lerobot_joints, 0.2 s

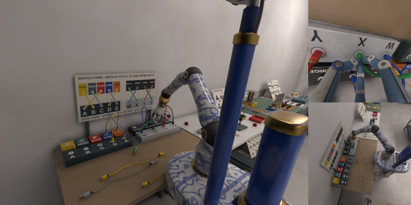R joints 24 46 10 83 13 52 -97, 597 -87 84, 9 28 -95, 28 91 30, 4, tips 0 -4 144, 11 9 147, -9 8 147. Torso joints 577. Base. Camera -284 596 611, 76 -58 -30, -59 -81 6
{"j1.pos": 23.8, "j2.pos": 46.0, "j3.pos": 10.2, "j4.pos": 83.1, "j5.pos": 12.8, "j6.pos": 52.0, "j7.pos": -97.2, "grip.pos": 3, "thumb_x.pos": 0.0, "thumb_y.pos": -3.8, "thumb_z.pos": 144.4, "index_x.pos": 10.7, "index_y.pos": 9.0, "index_z.pos": 147.1, "middle_x.pos": -9.2, "middle_y.pos": 8.0, "middle_z.pos": 146.8, "t1.pos": 576.8, "forward.pos": 0.0, "left.pos": 0.0, "turn_left.pos": 0.0}

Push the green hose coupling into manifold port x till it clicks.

{"j1.pos": 23.2, "j2.pos": 46.0, "j3.pos": 9.7, "j4.pos": 83.1, "j5.pos": 12.1, "j6.pos": 52.2, "j7.pos": -96.5, "grip.pos": 3, "thumb_x.pos": 0.0, "thumb_y.pos": -13.3, "thumb_z.pos": 145.4, "index_x.pos": 10.7, "index_y.pos": 6.5, "index_z.pos": 145.1, "middle_x.pos": -10.7, "middle_y.pos": 6.4, "middle_z.pos": 144.8, "t1.pos": 576.0, "forward.pos": 0.0, "left.pos": -0.1, "turn_left.pos": 0.0}
